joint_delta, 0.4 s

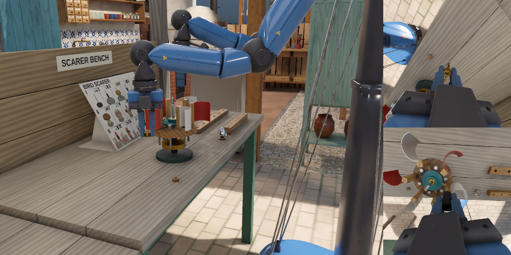R joints -27 29 85 0 -112 26, 543 20 272, 2 1 -100, 3 -100 -1, 23. L joints 15 25 74 0 -99 91, 570 348 177, 0 0 -100, 96 28 0, 18. Torso joints 838. Base. Camera 241 1270 464, 20 -94 -27, -98 -20 -2

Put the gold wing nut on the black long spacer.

R475544431500517524489 L493508537500456678490 B500500500
